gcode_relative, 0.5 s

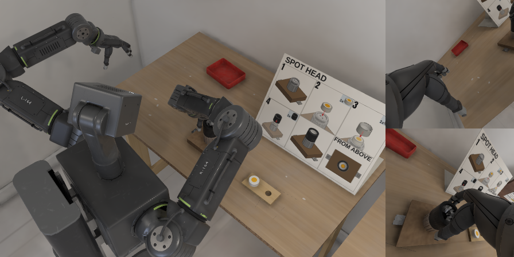R 462 119 105, 1 0 -100, 94 -34 1, 75, tips 13 -4 105, 20 83 105, 5 83 105, -8 34 56, -18 33 50. L 328 462 247, 0 0 -100, -100 0 0, 81, tips 13 10 103, 18 -89 104, 3 -90 105, -11 -90 102, -24 -88 86. Base. Camera -114 -587 1156, 37 53 -76, 78 -62 -5

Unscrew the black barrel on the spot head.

T1 G91 G1 X0.3 Y-0.3 Z-0.1 A0.0 B0.0 C0.0 S64.5
T1 M100 (thumb) 0.0 4.9 0.0
T1 M100 (index) -0.3 -5.2 -0.2
T1 M100 (middle) 0.0 -5.3 -0.2
T2 G91 G1 X0.2 Y-0.3 Z0.1
